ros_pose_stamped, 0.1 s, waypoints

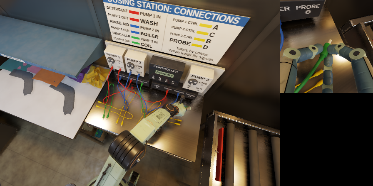R 641 -287 1040, 59 -49 -65, -67 -75 -4, 10, tips 0 -16 146, 10 5 144, -8 9 145. Base. Camera 199 -141 1909, 44 20 -88, 38 -93 -2
pose: {position: {x: 0.6406, y: -0.2871, z: 1.0396}, orientation: {x: 0.845, y: -0.331, z: 0.399, w: 0.132}}
gripper: {position: 0.0101}
thumb: {thumb_x: 0.0000, thumb_y: -0.0157, thumb_z: 0.1460}
index: {index_x: 0.0101, index_y: 0.0050, index_z: 0.1445}
middle: {middle_x: -0.0080, middle_y: 0.0091, middle_z: 0.1449}
base: {forward: 0.0000, left: 0.0000, turn_left: 0.000}

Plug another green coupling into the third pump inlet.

pose: {position: {x: 0.6649, y: -0.2831, z: 1.0599}, orientation: {x: 0.859, y: -0.268, z: 0.436, w: 0.013}}
gripper: {position: 0.0000}
thumb: {thumb_x: 0.0000, thumb_y: -0.0102, thumb_z: 0.1440}
index: {index_x: 0.0060, index_y: 0.0024, index_z: 0.1428}
middle: {middle_x: -0.0043, middle_y: 0.0054, middle_z: 0.1426}
base: {forward: 0.0001, left: -0.0001, turn_left: 0.000}
